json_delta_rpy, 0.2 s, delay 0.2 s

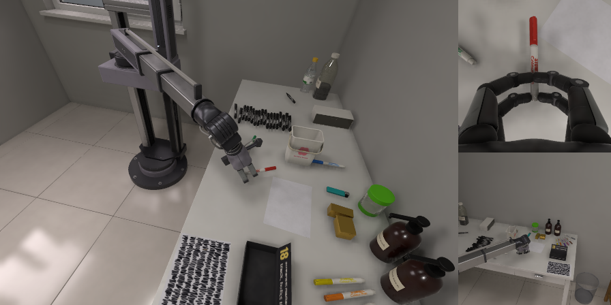R 585 756 42, -23 40 -89, 87 50 0, 0, tips 18 -7 130, 18 3 129, -18 12 129, -18 -12 129. Camera 1107 750 606, -73 -10 -67, -21 98 7

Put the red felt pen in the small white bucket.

{"arm": {"position": {"x": 0.2, "y": -0.4, "z": 20.2}, "rotation": {"roll": -0.2, "pitch": 0.1, "yaw": 0.0}}}
